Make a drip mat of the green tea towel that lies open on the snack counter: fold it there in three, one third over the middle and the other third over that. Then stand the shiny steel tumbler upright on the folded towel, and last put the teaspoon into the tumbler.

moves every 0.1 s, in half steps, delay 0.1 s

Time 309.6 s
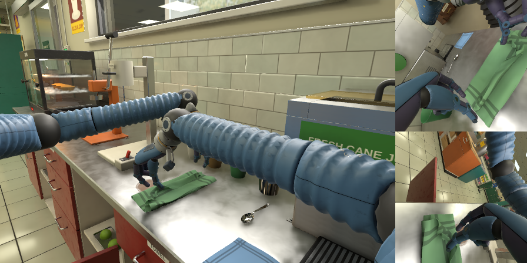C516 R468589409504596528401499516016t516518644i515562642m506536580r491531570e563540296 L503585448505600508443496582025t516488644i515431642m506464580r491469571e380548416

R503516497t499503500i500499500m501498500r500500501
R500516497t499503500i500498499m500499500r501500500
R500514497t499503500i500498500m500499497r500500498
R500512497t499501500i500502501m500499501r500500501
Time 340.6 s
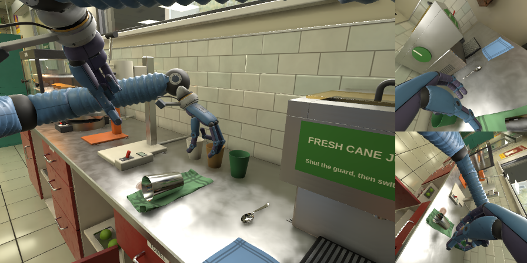C516 R461523359538591517458500591014t516520644i515564642m506534581r491532571e566477285 L504565422500600500410500543059t515504642i524429642m506430642r491468571e366534416

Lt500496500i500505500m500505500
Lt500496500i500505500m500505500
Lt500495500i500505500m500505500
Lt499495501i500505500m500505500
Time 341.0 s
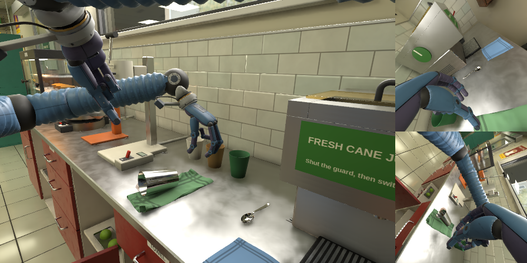C516 R460523359538591517458500591013t517522644i515564642m506534581r491532571e566477285 L504565422500600500410500543046t516497643i524435642m506436642r491468571e366534416

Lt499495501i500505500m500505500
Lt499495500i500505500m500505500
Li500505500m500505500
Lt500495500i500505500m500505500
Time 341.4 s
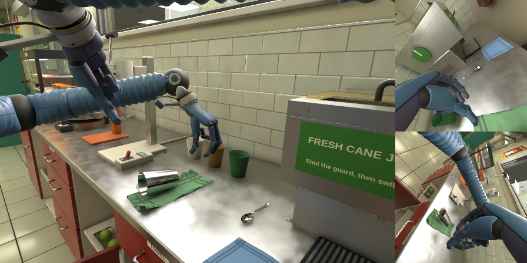C516 R461523359538591517458500591013t517522644i515564642m506534581r491532571e566477285 L504565422500600500410500543033t515490644i524442642m506443642r491468571e366534416

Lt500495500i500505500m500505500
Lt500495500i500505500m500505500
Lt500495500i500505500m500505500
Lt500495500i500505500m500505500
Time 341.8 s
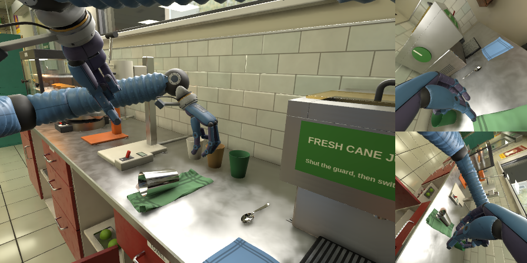C516 R461523359538591517458500591013t517522644i515564642m506534581r491532571e566477285 L504565422500600500410500543019t515483644i524448642m506449642r491468571e366534416

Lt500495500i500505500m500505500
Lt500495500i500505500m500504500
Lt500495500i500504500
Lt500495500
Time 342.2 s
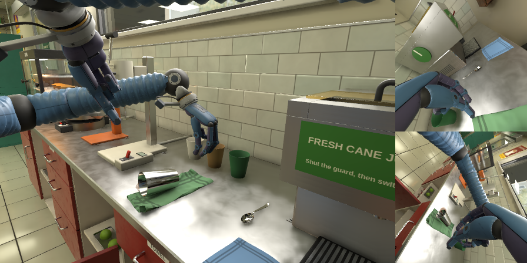C516 R461523359538591517458500591013t517522644i515564642m506534581r491532571e566477285 L504565422500600500410500543008t515477644i524454642m506454642r491468571e366534416

Lt500495500
Lt500495500
Lt499500500i501495501m501499500
Lt500514501i502483504m501487503r500501509
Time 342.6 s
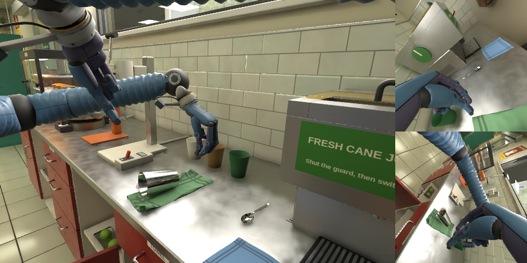C516 R461523359538591517458500591013t517522644i515564642m506534581r491532571e566477285 L504565422500600500410500543002t515472644i524454642m506454642r491468571e366534416

Lt500533501i503459505m501466505r499496533
Lt500548495i499446500m500453503r497458561
Lt501539494m499456499r497427556
Li496479496r498436531
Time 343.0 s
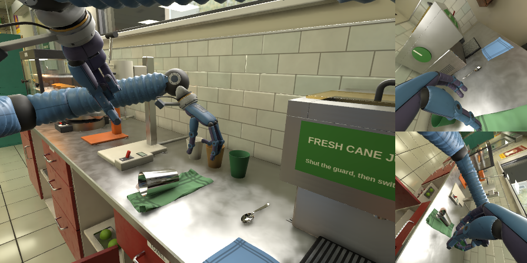C516 R461523359538591517458500591013t517522644i515564642m506534581r491532571e566477285 L504565422500600500410500543098t515517642i525400645m507408647r488432633e366534416

Lt500510496i498489497m499487497r502466505
Lm500490497r501483498
hold
Lt500495502i500506500m500503499r500500499
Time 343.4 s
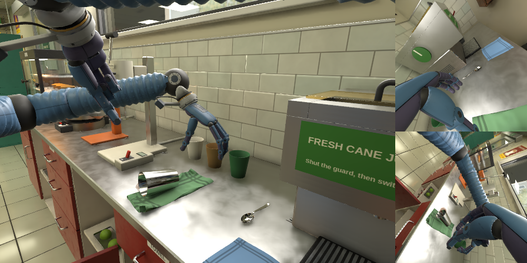C516 R461523359538591517458500591013t517522644i515564642m506534581r491532571e566477285 L504565422500600500410500543116t515527638i523390642m506391643r489391637e366534416

L492498497503504497500t500493503
Rm500500501 L479502495506508492500i500506500m500506500
L465506494508514485500
L452510495511518479500
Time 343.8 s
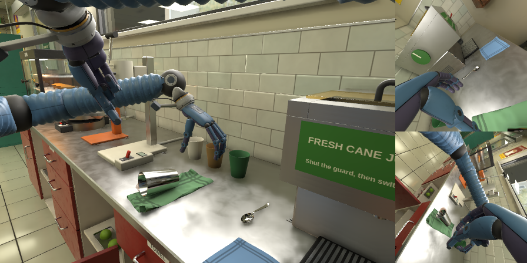C516 R461523359538591517458500591013t517522644i515564642m506534581r491532571e566477285 L500566422506600504413504549108t515520641i523397642m506397642r489397637e360535415

L448512493514522477500
Rt499497498 L447514492514522477500
L448514493512522478500
L446514495512522478500
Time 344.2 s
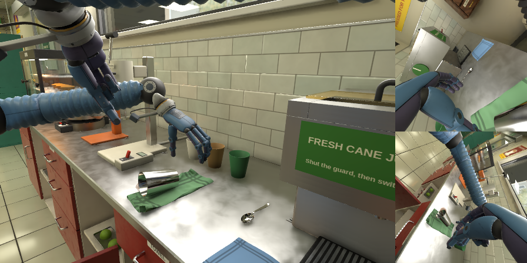C516 R460523359538591517458500591011t517524644i515564642m506534581r491532571e566477284 L490570422524596511423512563107t515519641i523397642m506397642r489397637e343536409

L446514495511524476500
L446514495511524476500
L446516495512522478500
L446516495512522478500
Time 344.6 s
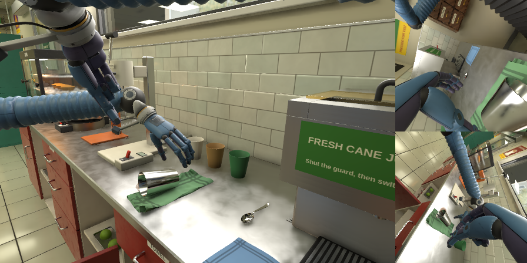C516 R461523359538591517458500591010t517524644i515564642m506535581r491532571e566477284 L479573421543589514438518576108t515520641i523397642m506397642r489397637e328535402

L448516496512522478500
L449514498512522478500
L456512497511520479500
L465510497509516483500
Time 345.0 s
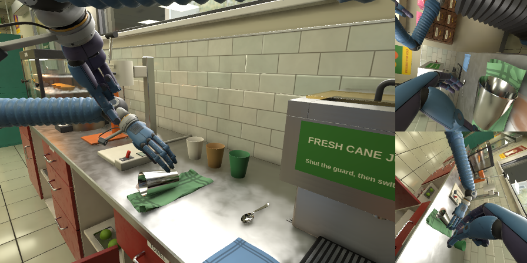C516 R460523359538591517458500591010t517524644i515564642m506535581r491532571e567477284 L469576421559580514453520586108t515520641i523397642m506397642r489397637e316531396

L479504498506510492500
L492498497503504497500
hold
hold
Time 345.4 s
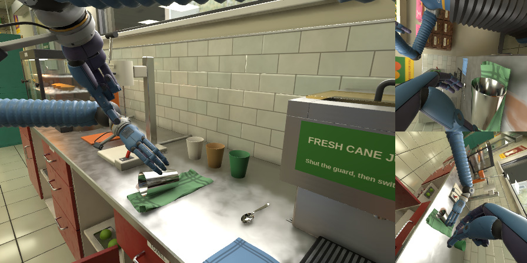C516 R461523359538591517458500591010t517524644i515564642m506535581r491532571e567478284 L467577421563577513458519589108t515520641i523397642m506397642r489397637e313530394

L499506496
L499518496501498499500
L497530494502496496500
L497536494502496496500
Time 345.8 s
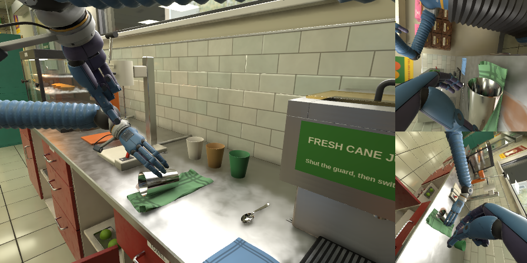C516 R461523359538591517458500591010t517524644i515564642m506535581r491532571e567477284 L466581421563576514457519588108t515520641i523397642m506397642r489397637e313530393

L497532494503498497500
L500526494
L499522496
L499522496
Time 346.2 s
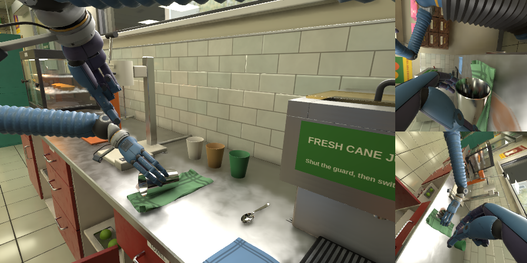C516 R461523359538591517458500591010t517524644i515564642m506535581r491532571e567477284 L466588420564575516456519588108t515520641i523397642m506397642r489397637e312531393

L500516497
L500510497
L500504497
hold
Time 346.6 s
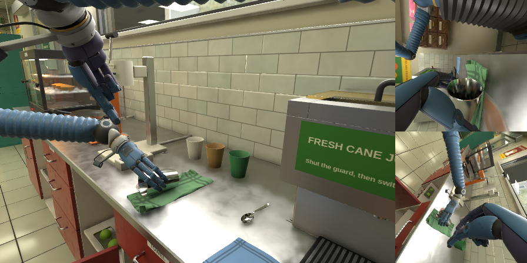C516 R461523359538591517458500591010t517524644i515564642m506535581r491532571e567477284 L466592420564575516457519588108t515520641i523397642m506397642r489397637e313532393

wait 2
Rt498494499 Lt500496500i500503500m500503500r500504500
Lt500495500i500504500m500505500r500506500
Lt500495500i500504500r500506500
Lt500496501i500505500m500505500r500506500
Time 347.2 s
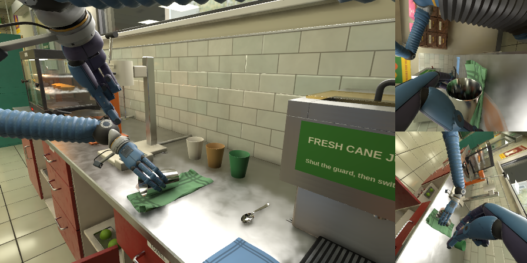C516 R461523359538591517458500591013t516522644i515564642m506534581r491532571e567477284 L466592420564575516456519588099t515515641i523401642m506401642r489402637e313532393

Lt500496502i500505500m500505500r500506500
Lt500497501i500505500m500505500r500506500
Lt500499501i500505500m500505500r500506500
Li500505500m500505500r500505500
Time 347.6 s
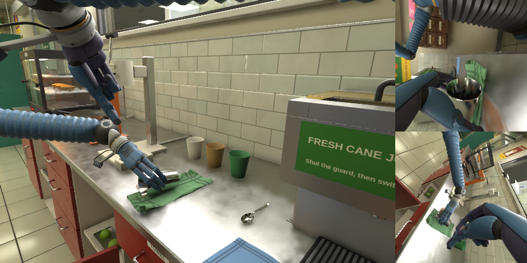C516 R461523359538591517458500591013t516522644i515564642m506534582r491532571e567477284 L466592420564575516456519588089t515511643i523407642m506407642r490409637e313532393

Lt500496499i500505500m500505500r500505500
Lt500495498i500505500m500505500r500505500
Lt500494498i500505500m500505500r500505500
Lt500495499i500505500m500505500r500505500
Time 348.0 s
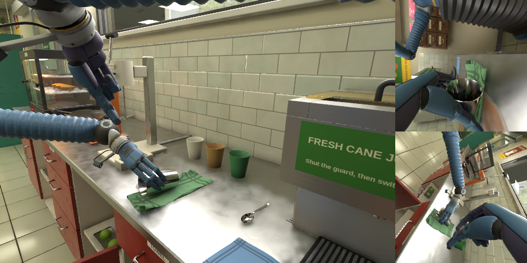C516 R461523359538591517458500591013t516522644i515564642m506534582r491532571e567477284 L466592420564575516456519588084t515510641i523411642m506412643r490416637e313532393

Lt500494503i500503500m500502499r500501500
Lt500484505i500509499m500505498r500502500
Lt500473506i499515498m500508498r500503500
Lt500473505i499517498m500509498r500504500
Lt500476504m500510499r500505500
Li499517498
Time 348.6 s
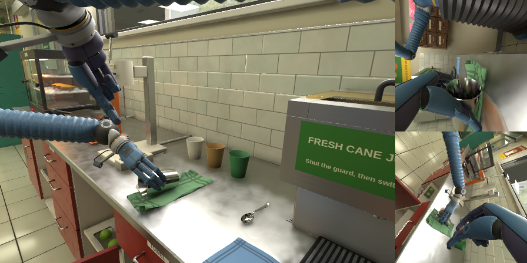C516 R461523359538591517458500591013t516522644i515564642m506534582r491532571e567477284 L466592420564575516456519588076t515504644i523412642m506412642r489417637e313532393

Li499518498
Rt499497498 Lr501505499
hold
L500494497
L500488497
L500482497
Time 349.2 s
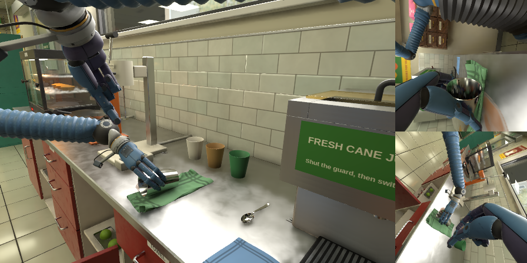C516 R461523359538591517458500591010t517524644i515564642m506534581r491532571e567477284 L466591420564575516456519588076t515504644i523412642m506412642r490417637e313531393

L501476499499500501500
L503478497
L502486496
hold
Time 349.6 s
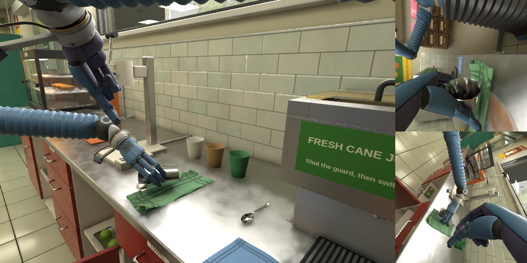C516 R461523359538591517458500591010t517524644i515564642m506534581r491532571e567477284 L466588420564576515456519588076t515504644i523412642m506412642r490417637e313531393

hold
Lt501480503
L501488499497498503500
L504476499491498508500
L510462499485496516500e523502517
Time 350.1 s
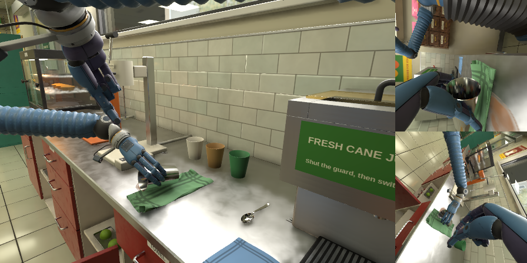C516 R461523359538591517458500591010t517524644i515564642m506534581r491532571e567477284 L466586420562578513455520587076t516504644i523412642m506413642r490417637e313531394

L516450499481494523500e534508523
L520450501476494524500e544514527
L518470499475494526500e547520528
L515482502475494526500t499480502
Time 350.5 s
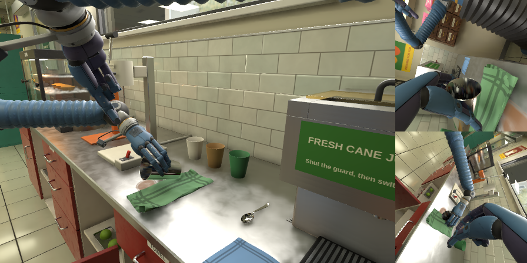C516 R461523359538591517458500591010t517524644i515564642m506534581r491532571e567478284 L469579420547588502448526581076t516504644i523412642m506413642r490417637e321533399

L511486501475494526500
L511486501475492526500
R499496496 L514488501475492526500
L514490501475494526500
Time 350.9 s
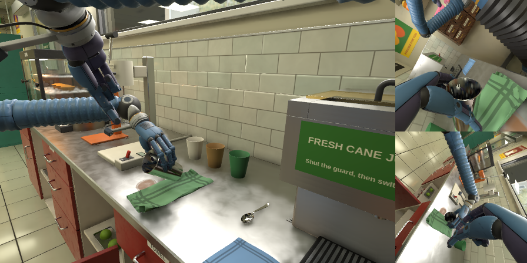C516 R460523359538591517458500591010t517524644i515564642m506535581r491532571e566477284 L471577420529595486438530573078t515506643i523412642m506413643r490417637e330537404

L515490502476494527500
L515490502476494527500
L517492501475494526500
L516492499475494526500
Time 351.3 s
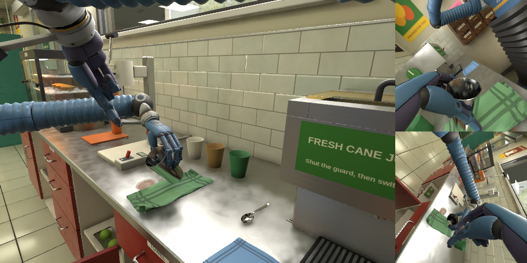C516 R461523359538591517458500591010t517524644i515564642m506535581r491532571e566477284 L473576420512594469429530564078t515506643i523412642m506413643r490417637e341540408

L514492501475494526500
L513492502476492527500e546508515
L513494502476492527500e546504515
L513496502475494526500e543506512
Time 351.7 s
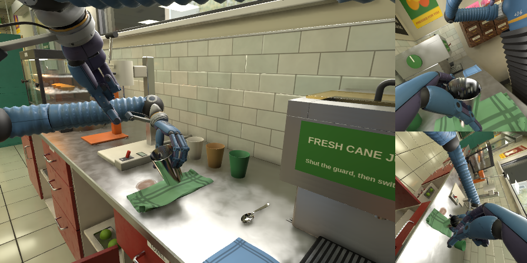C516 R460523359538591517458500591010t517524644i515564642m506534581r491532571e566477285 L475575420496587452421526555078t515506643i523412642m506413643r490417637e350541411

L511498501475494526500
L513504499475494526500
L514510501475494526500
L514514501478494523500t501479504i498517498r500504500
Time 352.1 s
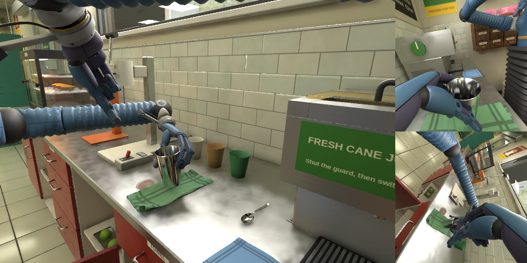C516 R460523359538591517458500591010t517524644i515564642m506535581r491532571e566477285 L477576420483574435414520546078t515506643i523412642m506413643r490417637e359544413

L508512500484494518500
L503508497490496512500
L500500497
hold
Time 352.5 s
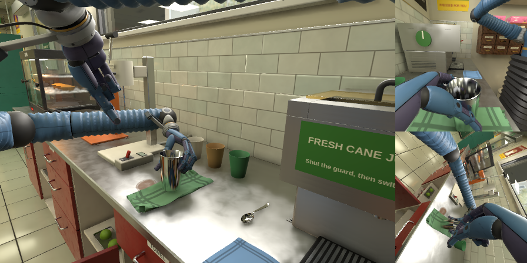C516 R460523359538591517458500591010t517524644i515564642m506535581r491532571e566477285 L478578420478566428411516542078t515505643i523412642m506413643r489418637e362546414

hold
hold
L500498497503500497500
L501504499506500495500
L501508499507498493500
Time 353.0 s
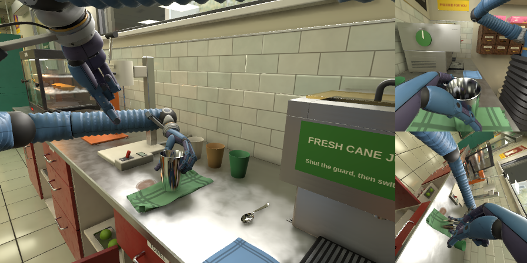C516 R461523359538591517458500591010t517524644i515564642m506534581r491532571e566477285 L478579420479568429411517542078t515505643i523412642m506413643r489418637e362546413

L500510500508498490500
L500508500
L501508499
L502506496
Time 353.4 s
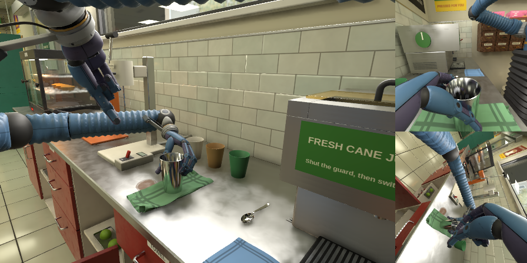C516 R460523359538591517458500591010t517524644i515564642m506534581r491532571e566477285 L479582421483571432411519542078t515505643i523412642m506413643r489418637e361547413

L500502497
hold
hold
L499502496t499485503i499513499m500507499r500502500
Lt500495501i500504500m500502500r500501500
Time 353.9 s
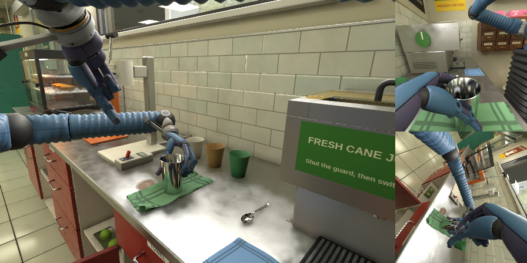C516 R460523359538591517458500591010t517524644i515564642m506534581r491532571e566477285 L479583421483571432412519542078t516505643i523412642m506413643r489418637e361547413

Lt500501501i500499500m500499500r500499500
Lt500502502
Lt500500501i499500500m500499500r500499500
L500496497t500501498i500499500m500499500r500498500
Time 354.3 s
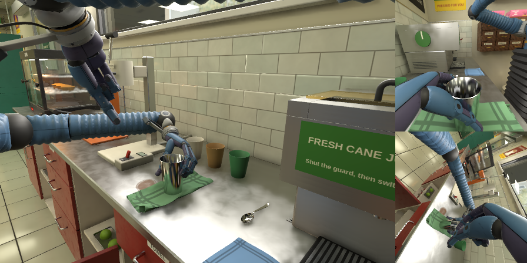C516 R460523359538591517458500591010t517524644i515564642m506534581r491532571e566477285 L479583421483571432411519542080t516506645i523411642m506412643r489417638e361547413

Lt500505498i500497500m500497500r500496500
Lt500508498i500491500m500492500r500491500
Lt499513498i500489500m500487500r500486500
Lt499513497i500488500m500486500r500482500
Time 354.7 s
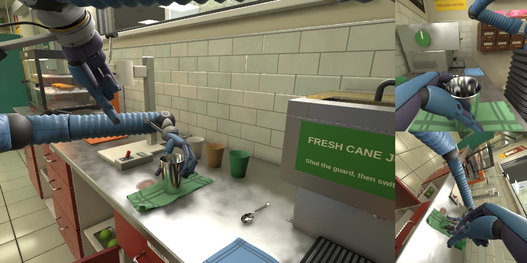C516 R460523359538591517458500591010t517524644i515564642m506534581r491532571e566477285 L479583421483571432411519542092t516512643i523405642m506406643r489410638e361547413

Lt499512497i500490500m500488500r500484500
hold
Lt500502499m500497499
hold
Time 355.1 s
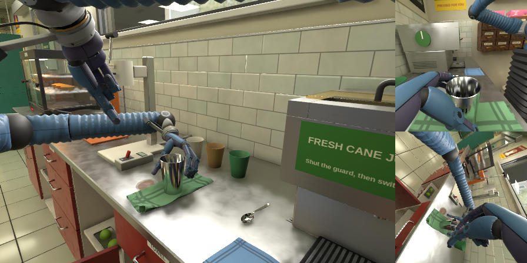C516 R460523359538591517458500591010t517524644i515564642m506535581r491532571e566477285 L479583421483571432411519542116t515526639i523393643m506392643r489392638e361547413

hold
hold
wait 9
L501490501e508494503
L504482504
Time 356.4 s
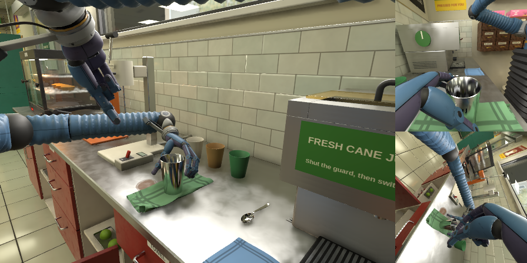C516 R460523359538591517458500591010t517524644i515564642m506534581r491532571e566477285 L479583421483571432411519542116t515525639i523393643m506392642r489392638e361546413

L508476509
L512470510
L516456518
L520444525
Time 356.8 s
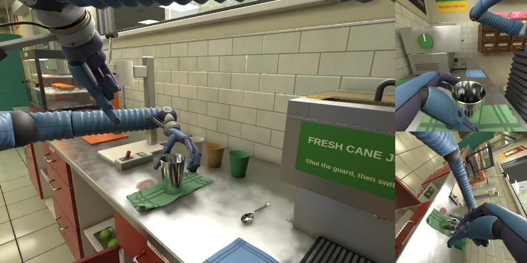C516 R460523359538591517458500591010t517524644i515564642m506534581r491532571e566477285 L481577424483571432411519542116t515525639i523393643m506392642r489392638e364545414

L524436529
L523438528e541482509
L520446522e538482509
L515458516
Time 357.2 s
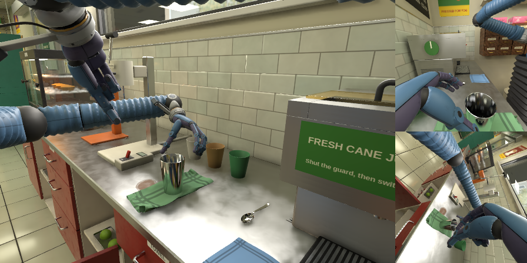C516 R461523359538591517458500591010t517524644i515564642m506535581r491532571e566477285 L486565431483571432411519542116t515525639i523393642m506392642r489392638e372541416

L507476507
hold
L500496497
hold
hold
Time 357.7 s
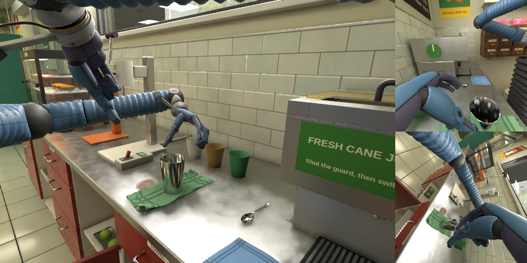C516 R460523359538591517458500591010t517524644i515564642m506535581r491532571e566477285 L487562432483571432411519542116t515525639i523393642m506392642r489392638e374540417

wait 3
Lm500505500
Li497498500m499524495r500515501
Lt500501500i494497500m499562472r500551487
Lt500502500i493497500m500564454r501574452
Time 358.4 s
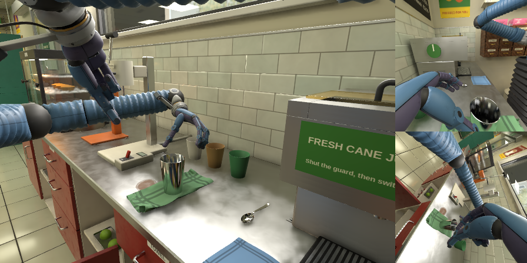C516 R460523359538591517458500591010t517524644i515564642m506534581r491532571e566477285 L487562432483571432411519542110t515525639i521391642m505408639r489401638e374540417

Lm501543452r502557435
Lr502525454
Lm501504484
Lm501502492r501500493
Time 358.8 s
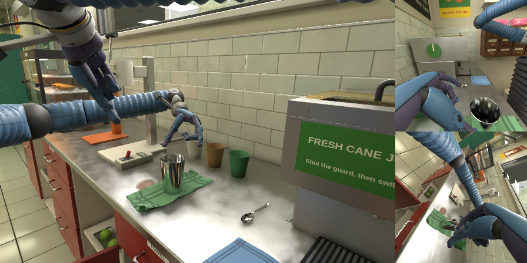C516 R460523359538591517458500591010t517524644i515564642m506535581r491532571e566477285 L487562432483571432411519542085t515527639i515389642m506465588r491469576e373540417

Lt500496502i500501500m500501494r500499494
L508494490503500500500t500492503i500505500
L516492485504502502500t500490503i500508500
L527488476504504502500t500489501i500510499
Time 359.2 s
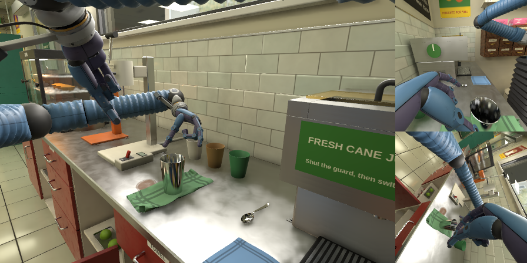C516 R460523359538591517458500591010t517524644i515564642m506535581r491532571e566477285 L488562432483572433411519543077t515522641i515392643m506466580r491469570e375540417

L535486470507504502500t500491503i500510500
L540486466507504502500t500488500i500510500
L541486465507504502500t500488500i500510500e535492503
L540486466507504502500t500490498i500511500
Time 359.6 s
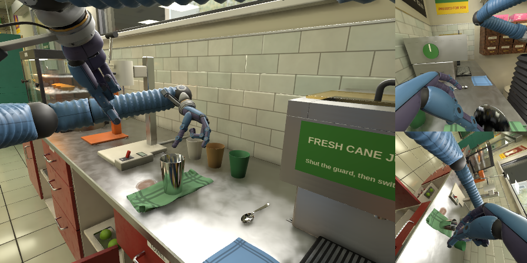C516 R461523359538591517458500591010t517524644i515564642m506535581r491532571e566477285 L496561426479574436413515546056t515507644i515405642m506466580r491469570e381539417

L538484468507504502500i500511500
L538488465507504502500t500498500i500511500
L538488465507504502500i500511500
L541492465507504502500t501495498i500511500
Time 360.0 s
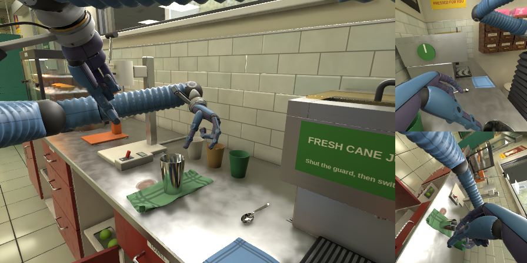C516 R460523359538591517458500591010t517524644i515564642m506535581r491532571e566477285 L504559420476577441414512549044t515502643i515419642m506466580r491469570e387537418

L540496466507504502500t500495501i500511500e538496500
L540498466507504502500t500493501i500511500e538494500
L538502465507504502500t500491501i500506500e537498499
L537508466507504502500t500489501i500505500e536502497
